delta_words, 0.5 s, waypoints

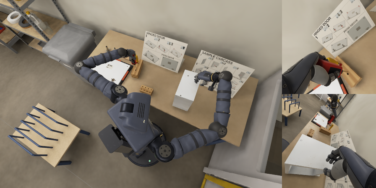R 318 974 494, -2 100 2, -73 -3 69, 21, tips 15 29 124, 21 65 125, 4 65 125, -13 66 122, -28 68 109. L -199 1044 804, -10 100 0, -49 -4 -87, 29, tips 36 -27 122, 18 -75 126, 4 -67 124, -12 -62 121, -28 -83 110. Base. Camera 1282, -10 91 40, 99 11 0

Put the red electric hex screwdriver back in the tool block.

R right 0 open 1t500500500i500500500m500500500r500500500l500500500 L left 1 up 4 near 2 tipaway 0 close 14t488460481i501532490m501513494r500500500l500500500 B500500500
